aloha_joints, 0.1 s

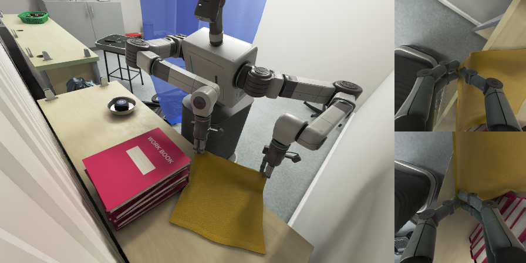R joints 115 -11 -94 98 91 -75 84, 424 258 76, 3 16 -99, 90 42 9, 0, tips 0 -9 146, 12 4 147, -12 8 146. L joints 103 128 -86 132 -92 86 28, 311 502 74, 5 6 -100, 91 41 7, 0, tips 0 5 142, 12 -9 145, -12 -9 145. Torso joints 116. Camera 832 559 633, -57 -48 -67, -71 70 11
[1.799, 2.233, -1.500, 2.305, -1.598, 1.494, 0.497, 0.00, 0.000, 0.005, 0.142, 0.012, -0.009, 0.145, -0.012, -0.009, 0.145, 2.001, -0.186, -1.647, 1.710, 1.591, -1.314, 1.458, 0.00, 0.000, -0.009, 0.146, 0.012, 0.004, 0.147, -0.012, 0.008, 0.146, 0.116]

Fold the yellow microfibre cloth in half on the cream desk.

[1.805, 2.242, -1.486, 2.301, -1.577, 1.500, 0.480, 0.00, 0.000, -0.013, 0.131, 0.012, 0.009, 0.136, -0.012, 0.008, 0.137, 2.007, -0.187, -1.636, 1.709, 1.600, -1.324, 1.462, 0.00, 0.000, 0.005, 0.139, 0.012, -0.007, 0.142, -0.012, -0.002, 0.142, 0.116]
